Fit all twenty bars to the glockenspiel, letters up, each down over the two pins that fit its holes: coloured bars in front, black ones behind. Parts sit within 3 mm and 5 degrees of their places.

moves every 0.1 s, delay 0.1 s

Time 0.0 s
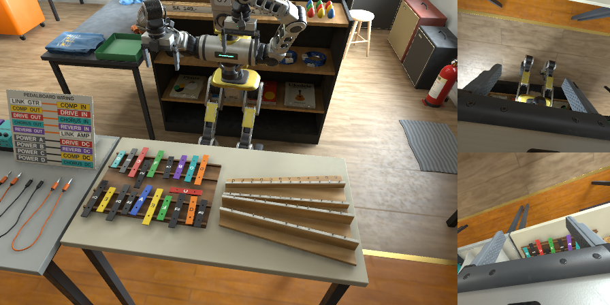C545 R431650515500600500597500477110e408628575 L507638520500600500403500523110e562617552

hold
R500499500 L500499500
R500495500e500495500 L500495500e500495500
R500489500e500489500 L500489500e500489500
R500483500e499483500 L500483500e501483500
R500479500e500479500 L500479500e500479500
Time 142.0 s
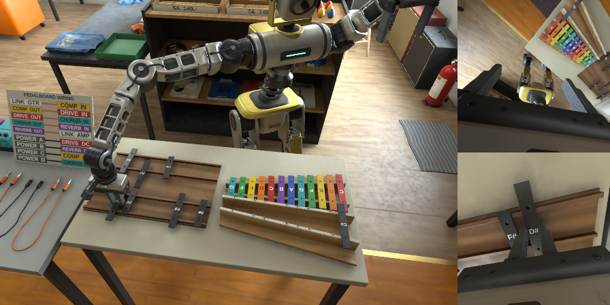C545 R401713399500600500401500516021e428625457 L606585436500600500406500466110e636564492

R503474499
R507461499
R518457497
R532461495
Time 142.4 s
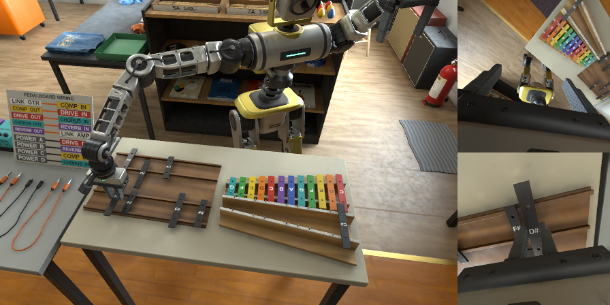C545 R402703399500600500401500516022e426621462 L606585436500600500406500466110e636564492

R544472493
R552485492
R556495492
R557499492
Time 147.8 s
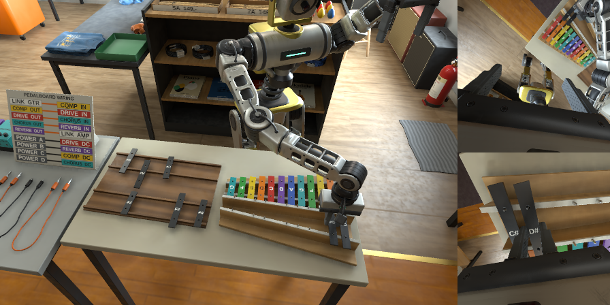C545 R575701371500600500401500514031e519641417 L606585436500600500406500466110e636564492

R501494499
R497486500
R488480502
R477481505501499501500
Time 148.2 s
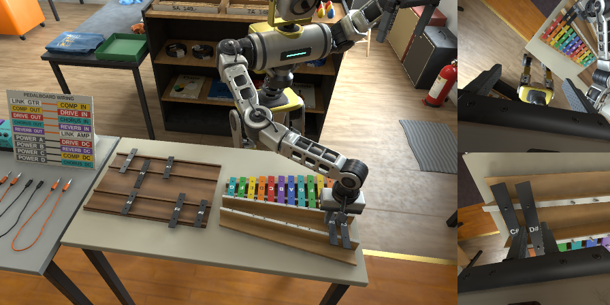C545 R575698371500600499401501514026e518640416 L606585436500600500406500466110e636564492

R463487507501493500500
R452493509500486500507
R447497509500477500500
R451498509501469500500
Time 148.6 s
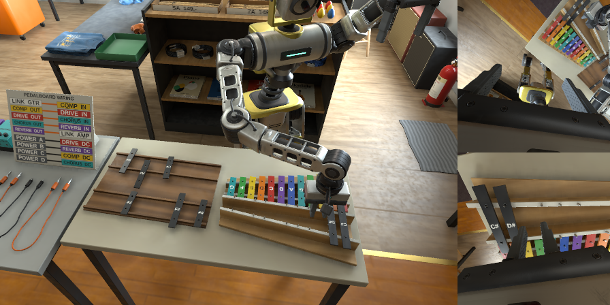C545 R560693373500600499400500504030e499639413 L606585436500600500406500466110e636564492

R456500507501465500500
R460501506501464501500
R462501506500464501500
R463500506500464500500
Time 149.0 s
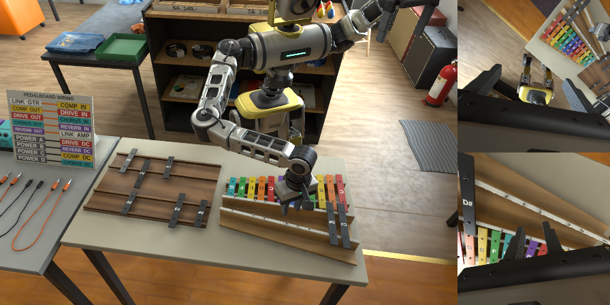C545 R541692376500600500410500457033e480639415 L606585436500600500406500466110e636564492

R463501506501464500500
R463501506501464500500
R462500507500464500500
R461500508500464500500
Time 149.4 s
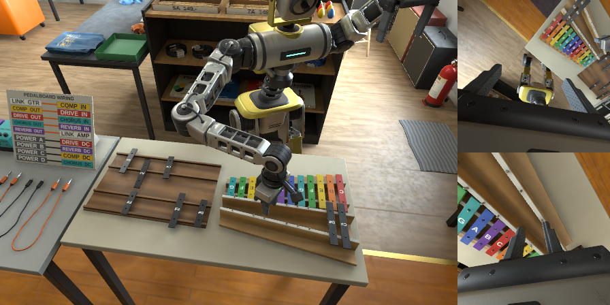C545 R525692379500600500444500417033e465637420 L606585436500600500406500466110e636564492

R461500508500464501500
R461500507500464501500
R462500506500464500500
R462500506501464500500
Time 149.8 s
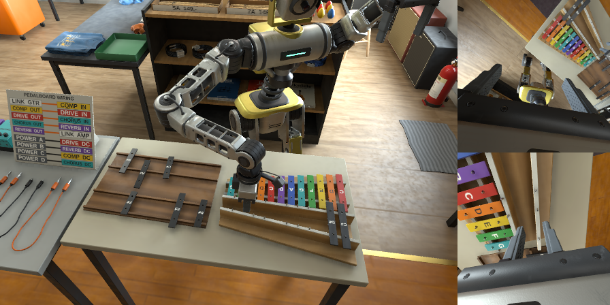C545 R508692382500600499493499400033e452635427 L606585436500600500406500466110e636564492

R463500507501464500500
R463500507500464500500
R462500507500464500500
R461500508500464500500
